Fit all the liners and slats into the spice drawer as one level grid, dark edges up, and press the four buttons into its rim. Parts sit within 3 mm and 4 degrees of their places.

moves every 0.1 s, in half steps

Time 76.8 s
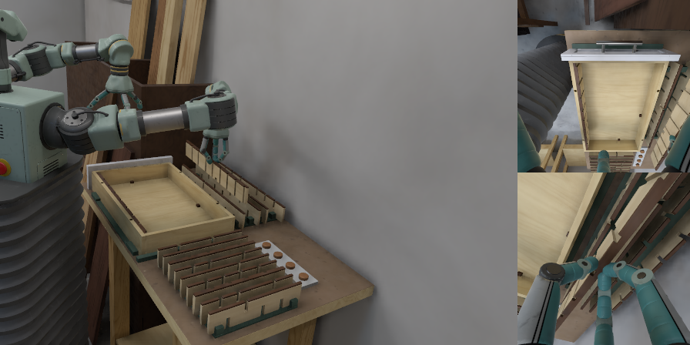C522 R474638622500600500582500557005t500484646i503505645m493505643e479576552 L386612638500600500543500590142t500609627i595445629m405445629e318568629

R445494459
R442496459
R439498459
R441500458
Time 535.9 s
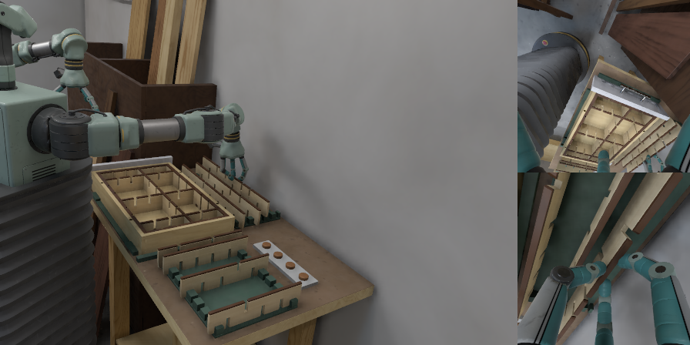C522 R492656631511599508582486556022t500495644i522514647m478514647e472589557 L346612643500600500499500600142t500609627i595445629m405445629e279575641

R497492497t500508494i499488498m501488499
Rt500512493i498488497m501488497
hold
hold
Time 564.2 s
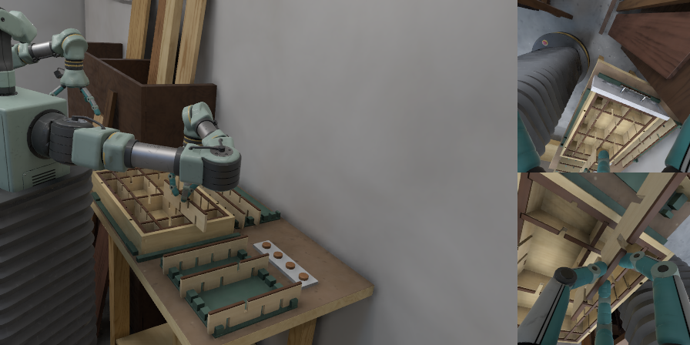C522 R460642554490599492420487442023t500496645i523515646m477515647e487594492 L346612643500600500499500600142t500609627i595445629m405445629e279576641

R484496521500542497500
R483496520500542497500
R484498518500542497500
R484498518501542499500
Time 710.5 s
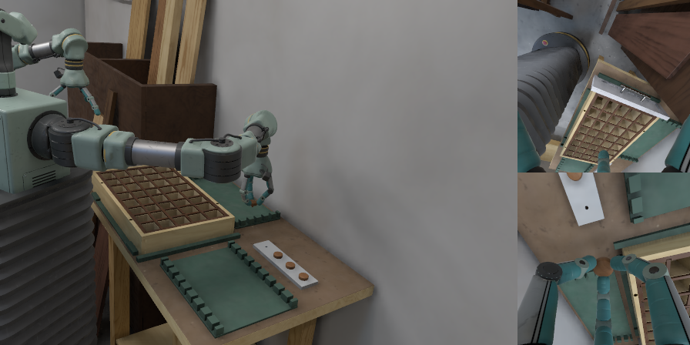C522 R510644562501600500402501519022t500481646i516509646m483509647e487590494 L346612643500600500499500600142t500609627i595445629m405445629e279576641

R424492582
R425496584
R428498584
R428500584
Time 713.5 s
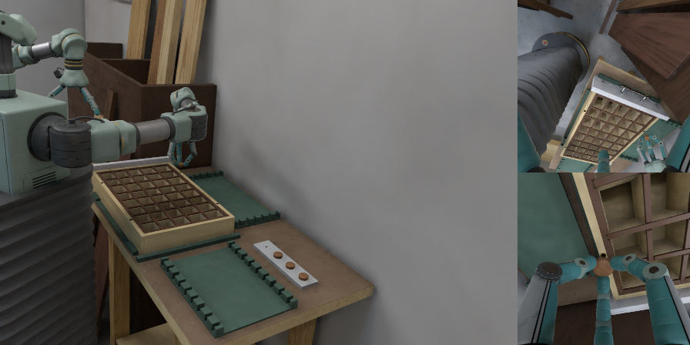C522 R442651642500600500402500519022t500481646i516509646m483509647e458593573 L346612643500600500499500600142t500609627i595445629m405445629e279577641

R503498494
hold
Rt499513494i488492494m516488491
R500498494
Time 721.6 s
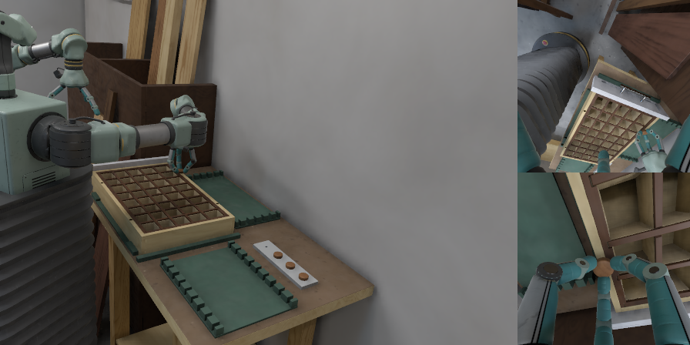C522 R442658642500600500402500519021t500481646i516509645m484510646e459597572 L346612643500600500499500600142t500609627i595445629m405445629e279577641

R500496494
hold
R499494496
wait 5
Rt500509496i490494495m512493494
R500496494t500501500i499500500m501500500
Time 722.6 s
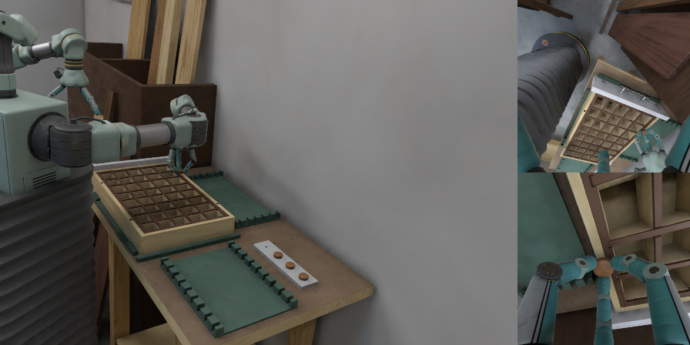C522 R442657642500600500402500519022t500481646i516509646m483510647e459597572 L346612643500600500499500600142t500609627i595445629m405445629e279576641

Rt500499500i501501500m499501500
Rt500497500i502501500m498501500
Rt500496499i503501499m498501499
Rt500492500i507504500m494504499
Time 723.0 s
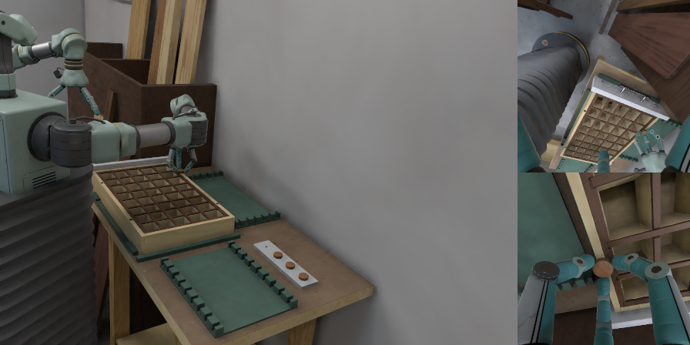C522 R442657641500600500402500519028t500478646i518510646m480512647e459597572 L346612643500600500499500600142t500609627i595445629m405445629e279576641

Rm493504499
Ri505503501m495503500
Ri503501501m498501500
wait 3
R500484497
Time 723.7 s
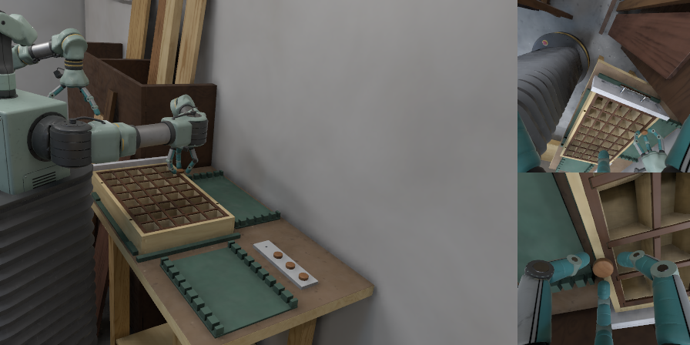C522 R442657641500600500402500519042t500471647i525514647m474515646e459597572 L346612643500600500499500600142t500609627i595445629m405445629e279577641

R501470496
R507448490
R516438479
R537444455
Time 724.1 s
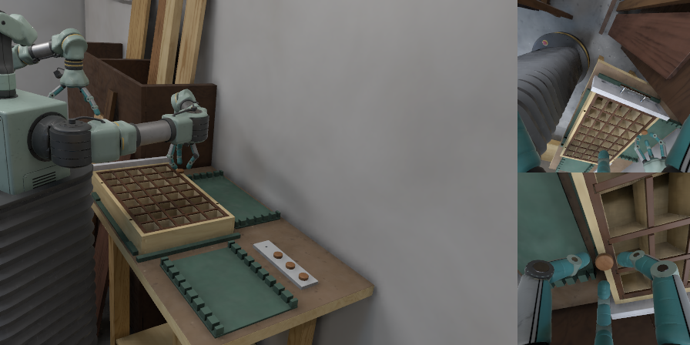C522 R443651641500600500402500519042t500471647i525514647m474515646e460593571 L346612643500600500499500600142t500609627i595445629m405445629e279577641

R555462431
R572480414
R576490409
R578496411
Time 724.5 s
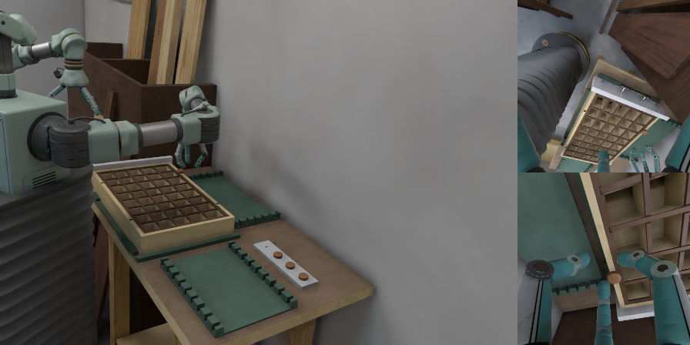C522 R454646628500600500402500519042t500471647i525514647m474515646e470590559 L346612643500600500499500600142t500609627i595445629m405445629e279577641

R576498412
R575496414
R575494414
R573496415
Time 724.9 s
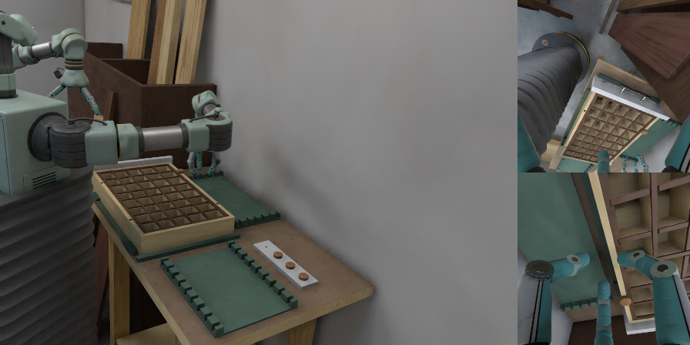C522 R465646615500600501402500519042t500471647i525514647m474515646e479589544 L346612643500600500499500600142t500609627i595445629m405445629e279577641

R573500415
R572502416
R569500416
R569496414499498499500
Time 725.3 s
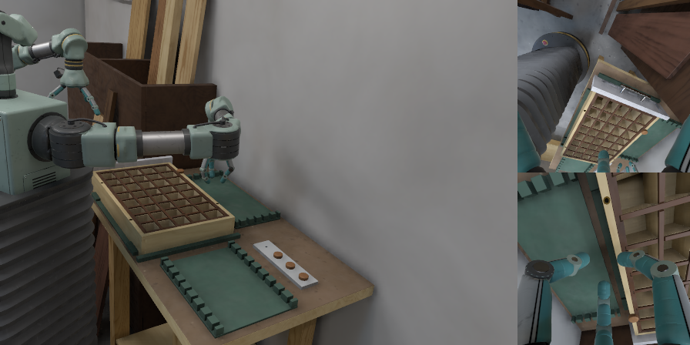C522 R479646599500600500402500519042t500471647i525514647m474515646e485590529 L346612643500600500499500600142t500609627i595445629m405445629e279577641

R571492409
R575494405
R576496406
R578498408
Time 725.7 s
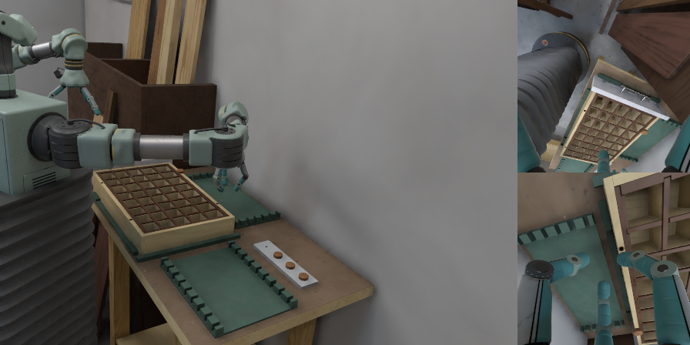C522 R490646586500600500402500518042t500471647i525514647m474515646e488589513 L346612643500600500499500600142t500609627i595445629m405445629e279577641

R576496409
R575496411
R571498412
R568500412
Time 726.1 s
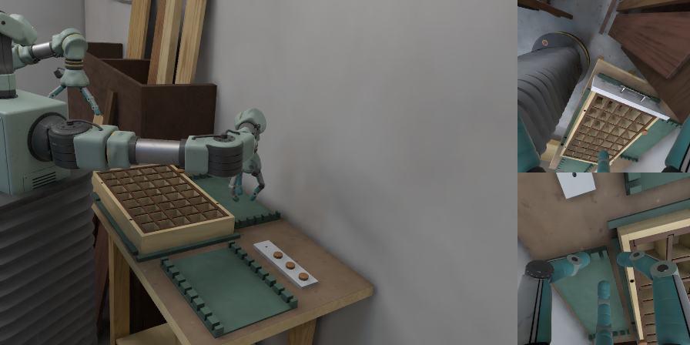C522 R505646569500600500402500518042t500471647i525514647m474515646e488590500 L346612643500600500499500600142t500609627i595445629m405445629e279577641

R568500412
R571508412
R573518415
R573528415
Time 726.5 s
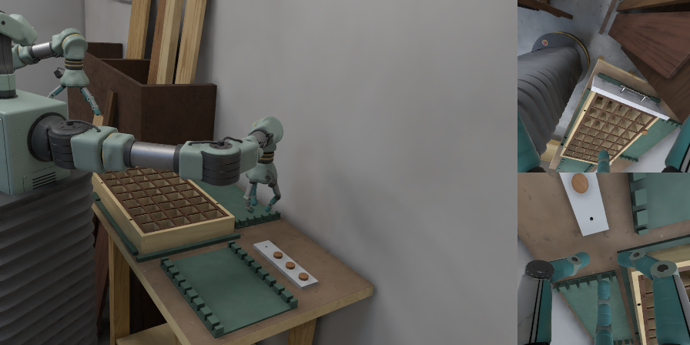C522 R517648554500600500402500518042t500471647i525514647m474515646e487591490 L346612643500600500499500600142t500609627i595445629m405445629e279577641

R571534418
R569538416
R563544419
R548554435
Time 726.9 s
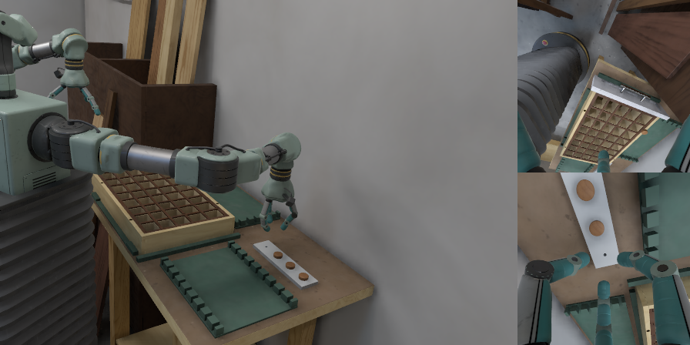C522 R529654540500600500402500518042t500471647i525514647m474515646e486593484 L346612643500600500499500600142t500609627i595445629m405445629e279577641

R531562458
R516558482
R507546493
R500526500
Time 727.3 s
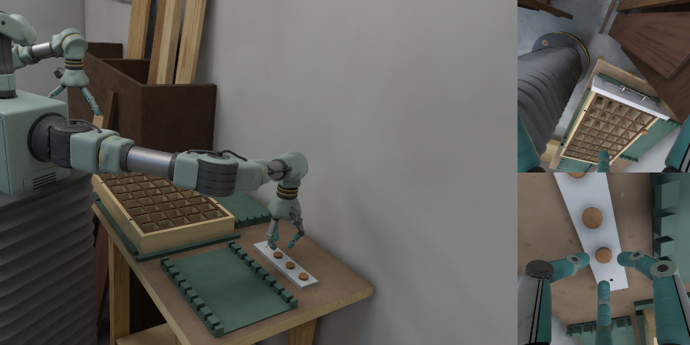C522 R534664535500600500402500518042t500471647i525514647m474515646e485596484 L346612643500600500499500600142t500609627i595445629m405445629e279577641

R499510499
hold
hold
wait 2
R496496501
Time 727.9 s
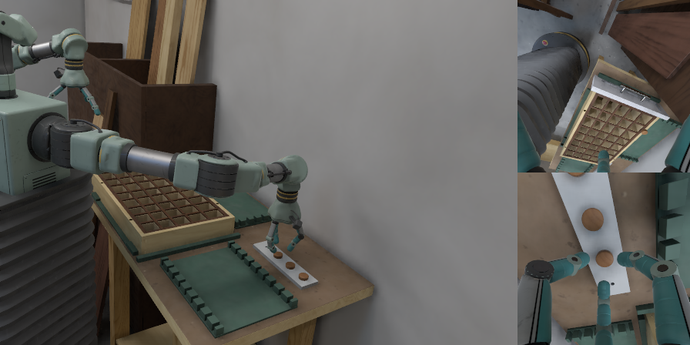C522 R534666535500600500402500518042t500471647i525514647m474515646e485596484 L346612643500600500499500600142t500609627i595445629m405445629e279577641

hold
R493496501
hold
hold
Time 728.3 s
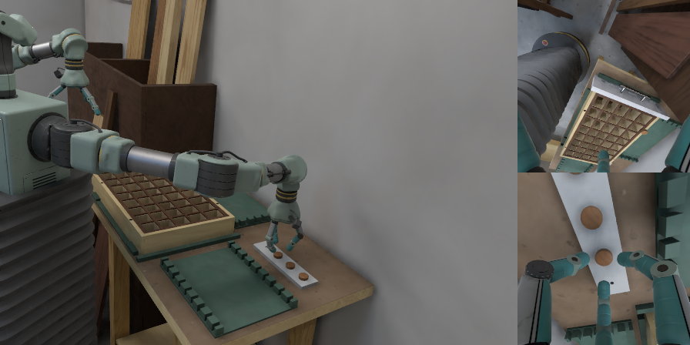C522 R533666535500600500402500518042t500471647i525514647m474515646e485596484 L346612643500600500499500600142t500609627i595445629m405445629e279577641

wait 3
R497498500
R497502500
R499506499
R497508497
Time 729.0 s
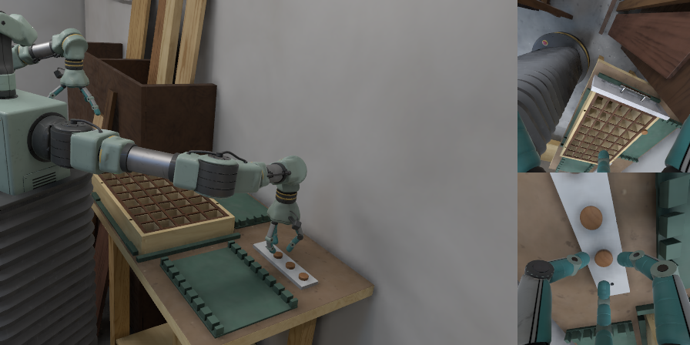C522 R533667535500600500402500518042t500471647i525514647m474515646e485596484 L346612643500600500499500600142t500609627i595445629m405445629e279577641

R499508496
R497508497
R500508497
R499510499501500501500
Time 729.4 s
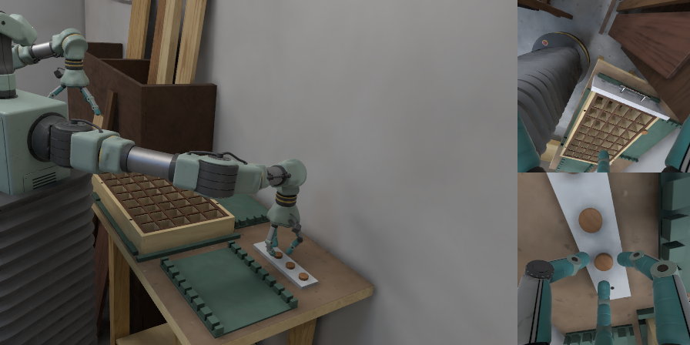C522 R534669535500600500402500518042t500471647i525514647m474515646e485597484 L346612643500600500499500600142t500609627i595445629m405445629e279577641

R499510501
R497508503
R497506503
R497504500
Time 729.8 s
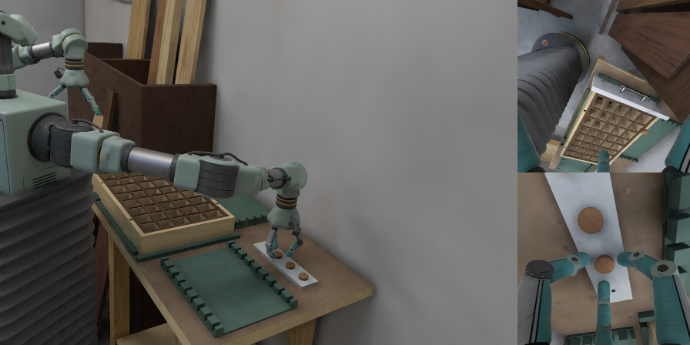C522 R534671535500600500402499518042t500471647i525514647m474515646e486597485 L346612643500600500499500600142t500609627i595445629m405445629e279577641

R497502497
R497500497
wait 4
R497498500
hold
